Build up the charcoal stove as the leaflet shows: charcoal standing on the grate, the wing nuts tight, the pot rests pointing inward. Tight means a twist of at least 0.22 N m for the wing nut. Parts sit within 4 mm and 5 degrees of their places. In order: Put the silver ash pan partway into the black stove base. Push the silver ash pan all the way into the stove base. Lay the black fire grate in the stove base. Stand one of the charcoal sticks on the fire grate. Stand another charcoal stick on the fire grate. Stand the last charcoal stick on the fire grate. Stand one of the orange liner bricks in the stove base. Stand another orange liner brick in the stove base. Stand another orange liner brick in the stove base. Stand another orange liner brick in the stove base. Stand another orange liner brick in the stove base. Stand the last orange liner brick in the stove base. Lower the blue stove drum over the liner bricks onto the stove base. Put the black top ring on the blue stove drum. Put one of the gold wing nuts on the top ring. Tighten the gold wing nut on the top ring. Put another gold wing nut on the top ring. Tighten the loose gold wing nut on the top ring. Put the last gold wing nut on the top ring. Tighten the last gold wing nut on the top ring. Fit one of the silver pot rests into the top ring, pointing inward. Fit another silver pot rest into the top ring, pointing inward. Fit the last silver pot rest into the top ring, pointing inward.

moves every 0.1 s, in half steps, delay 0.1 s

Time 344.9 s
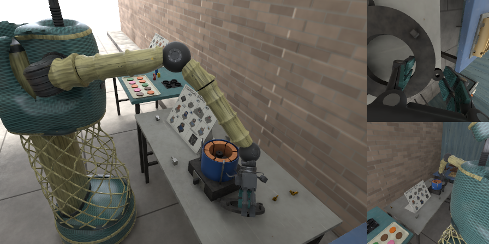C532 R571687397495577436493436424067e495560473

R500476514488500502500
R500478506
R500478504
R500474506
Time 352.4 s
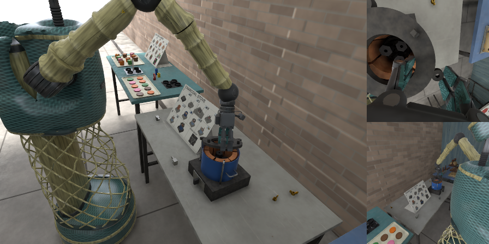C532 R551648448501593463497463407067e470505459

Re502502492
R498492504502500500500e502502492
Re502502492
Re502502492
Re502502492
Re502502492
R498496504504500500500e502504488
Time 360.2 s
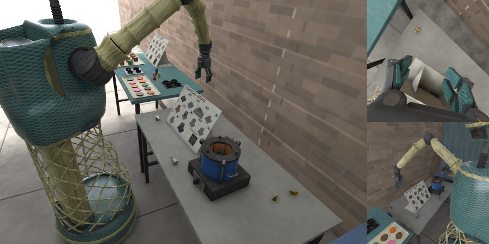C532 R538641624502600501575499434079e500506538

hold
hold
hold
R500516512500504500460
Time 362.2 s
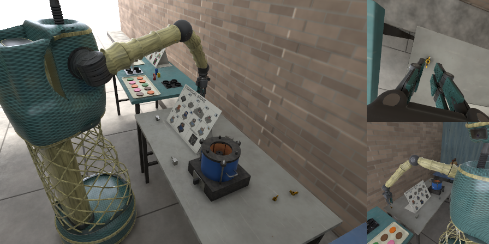C532 R540693662499600500543500410024e499556581

hold
hold
R500514502500500498500
R500530502
R500544502
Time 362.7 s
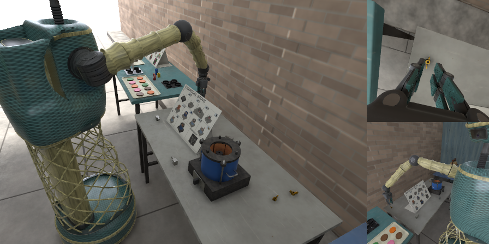C532 R540695662500600500543500410025e499559582

R502550502
R498550498
R498542498
R500528500
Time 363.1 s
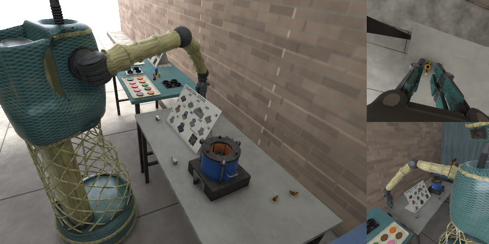C532 R540705662500600500543500410024e499566584

R500516500
R500508500
R500504500
hold
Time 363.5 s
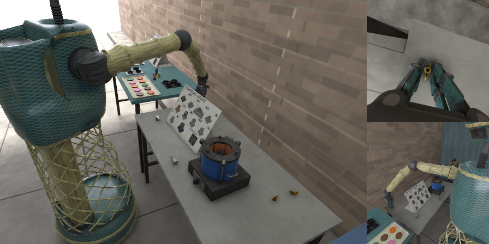C532 R540709662500600500543500410024e499569585

hold
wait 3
R500500502
hold
hold
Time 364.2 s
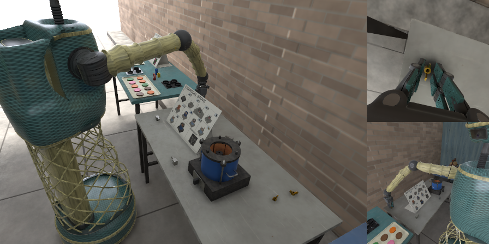C532 R540709663500600500543500410024e499570585

hold
R500498500500502500476
hold
R498500500500500500500
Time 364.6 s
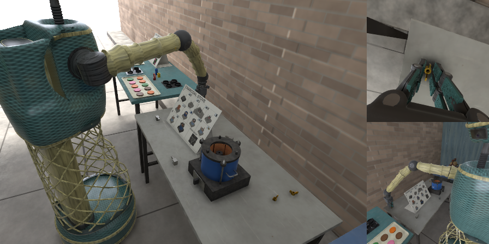C532 R540709663500600500542500409010e499570585

hold
hold
R500500500
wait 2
R500482496500498500500
R498460490500496500500
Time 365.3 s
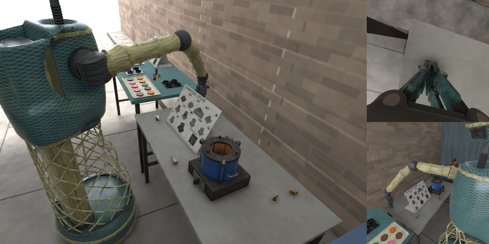C532 R540709663500600500543500410003e499570585

R492438476500490500500e512436472
R487428458500484500500
R485420440500476500500
R483414426498470502500
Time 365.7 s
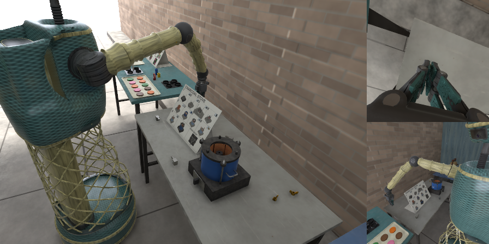C532 R539696656501600501551500414003e501550576

R481410418498468502500
R481408416498468502500
R481410416498468502500e511408414
R483412418498468502500e509416408
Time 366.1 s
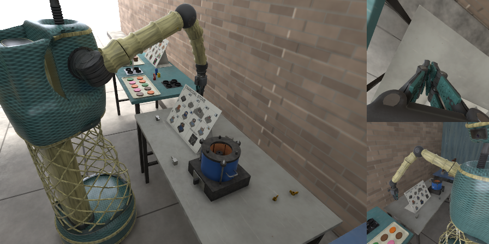C532 R535676638501600501570500429003e503528559

R483414418498468502500e505422408
R481412418498468502500e501424404
R481412418498468500500e497430400
R481414416498468500500e495436394
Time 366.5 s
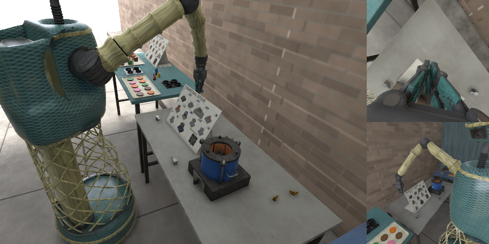C532 R531657620500600501585500448003e503510538

R479416414498466502500e494442388
R479420412498464502500e492450384
R477440400496462500500e496462380
R474464390496458500500e500476378
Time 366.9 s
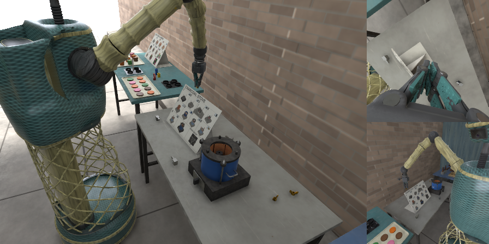C532 R527641604500600502595500468003e502501519

R474486386498454502500e500488380
R474498382498454502500e500498380
R472502380498454500500e496504376
R472502380498454500500e492508376
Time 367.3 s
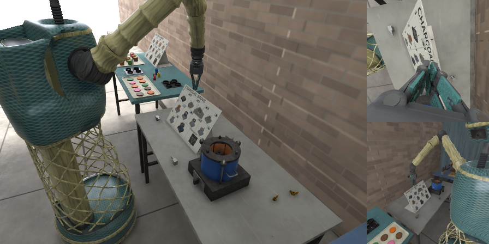C532 R522637579500600501600500501003e501498492

R474502392496458500500e490512386
R479502406496464500500e485514400
R483504422498470500500
R485502436498476502500
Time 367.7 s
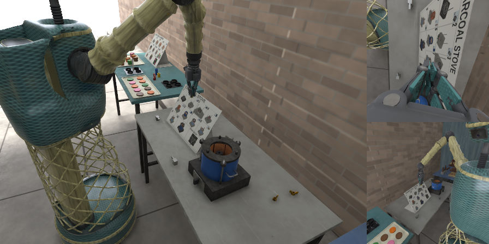C532 R516637554500600501594499534003e498501462

R489500454498482500500
R492500472498488500500
R498500488
hold
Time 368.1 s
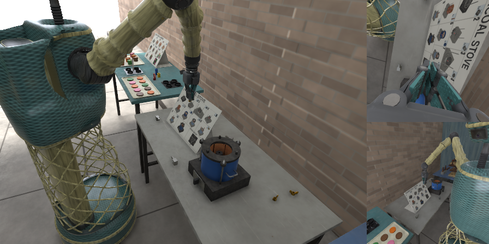C532 R514637545500600501589500545003e496502454

R500500500498500500500
hold
hold
R498494500
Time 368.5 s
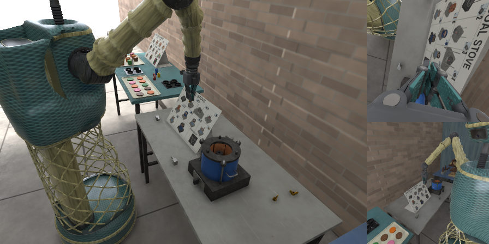C532 R514638545500600500589500545003e496502455

R500490500
hold
hold
hold
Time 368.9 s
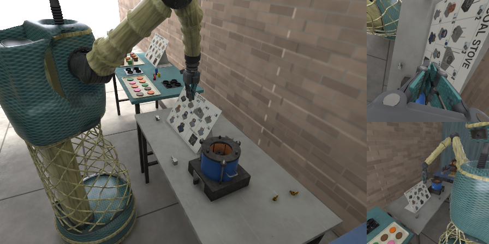C532 R514636544500600500589500545003e495501455

B500500503
B500500509
B500500517
B500500527
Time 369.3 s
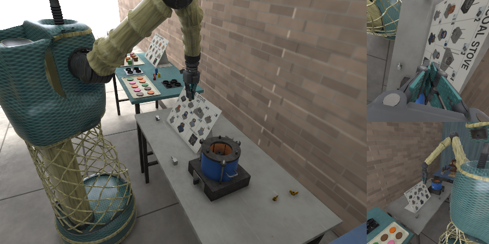C532 R514636546500600500589500546003e496501456

R498498504 B500500536
B500500544
B500500552
R498500502 B500500559
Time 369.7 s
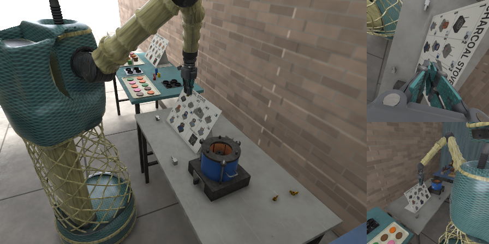C532 R510636563500600500583500555003e502501472

B500500565
B500500570
R498498502 B500500574
B500500577
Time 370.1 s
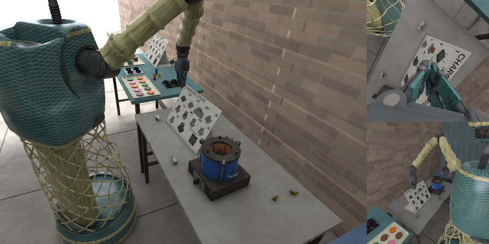C532 R499636594500600500571500570003e508501502

B500500579
R498500500 B500500582
B500500580
B500500579
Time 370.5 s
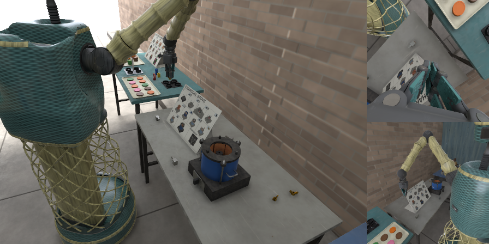C532 R477636627500600500552501585003e508501541

R498498498502498500500 B500500577
B500500572
B500500569
B500500563
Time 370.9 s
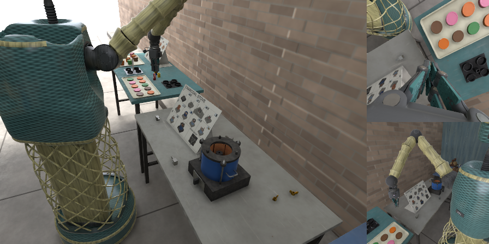C532 R448636654500600500530500595003e499501577

B500500557
Re506506500 B500500550
R502498498 B500500542
B500500533
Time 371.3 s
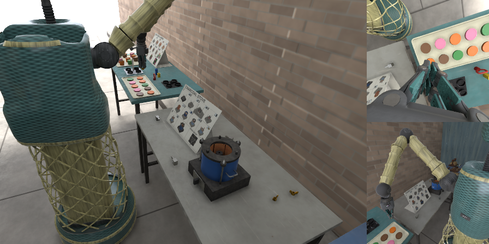C532 R421636670500600500511500599003e485501606

R502500498500502500500 B500500524
B500500515
B500500507
B495500501
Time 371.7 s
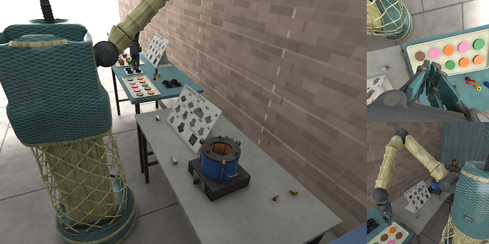C532 R411636674500600500505500600003e480501613

B486500499
B477500500
B468500500
R500496496 B459500499
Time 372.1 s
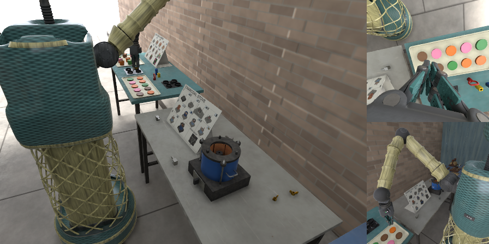C532 R413637669500600500505500600003e482502607

B451500500
B445500500
B440500500
B436500500
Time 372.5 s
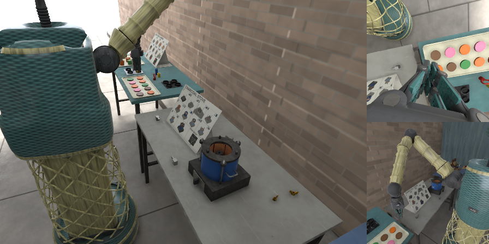C532 R421636646500600500506500600003e491501581

B433500500
B431500499
B431500499
B434500500
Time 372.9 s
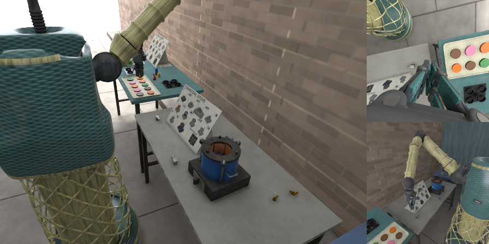C532 R430636618500600500506500600003e500501553

B436500500
B442500500
B447500500
B454500500
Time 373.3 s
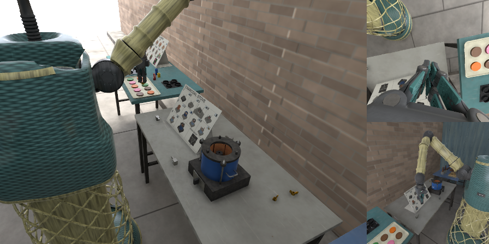C532 R439636592500600500506500600003e508501528

B462500500
B472500499
B481500499
B490500500
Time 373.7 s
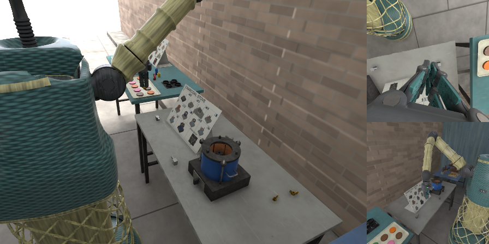C532 R443636579500600500506500600003e512501517

B498500497
B501500490
B501500481
B500500472
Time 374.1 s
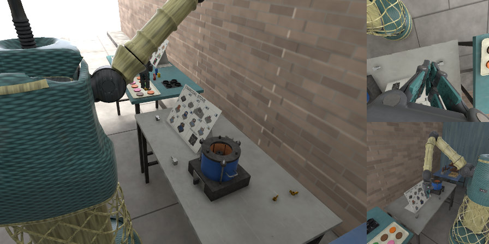C532 R447636576500600500508500600003e515501511

R502498496 B500500462
B501500454
R500500498 B501500447
B500500440
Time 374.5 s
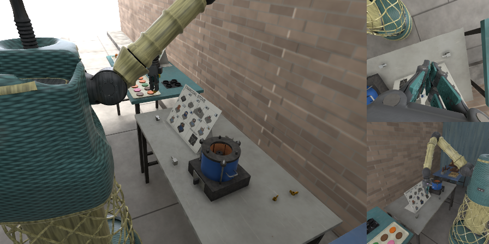C532 R462636568500600500518500598003e523501498

B500500434
B500500428
R500498498 B500500424
B500500422
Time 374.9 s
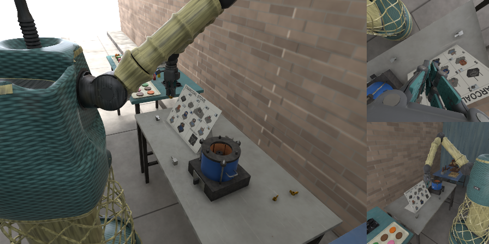C532 R493636546500600500540500592003e538502460

B500500420
B500500419
B500500418
B500500421
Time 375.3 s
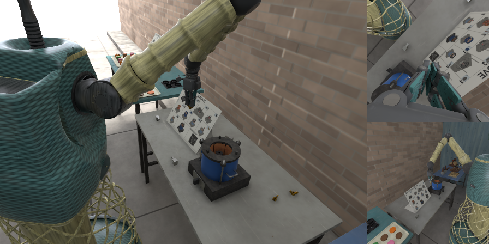C532 R517636520500600500558500581003e542502431

B500500424
B500500427
B500500432
B500500438
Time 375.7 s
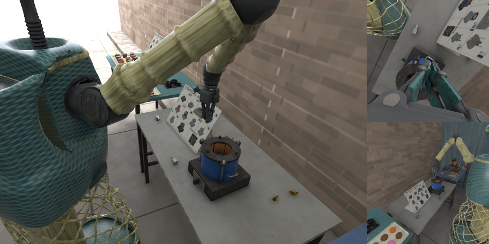C532 R535636486500600500576500566003e539502393

B500500444
R498500504 B500500451
B500500459
B500500467
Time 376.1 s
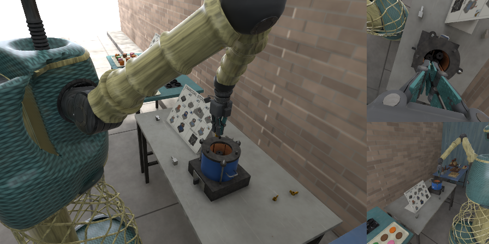C532 R544636459500600500586500552003e532502367

B500500477
R498498504 B500500486
hold
hold
